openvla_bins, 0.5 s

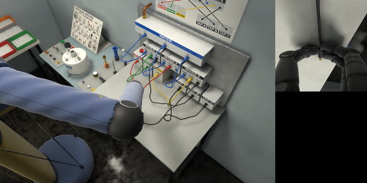R -46 179 1316, -4 55 84, -55 69 -47, 7, tips 0 -17 159, 15 10 160, -15 14 160. Base. Camera 1961, -6 -60 -80

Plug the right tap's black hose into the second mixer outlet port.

127 122 120 128 128 128 0 128 127 129 128 128 128 128 128 128 128 128 128
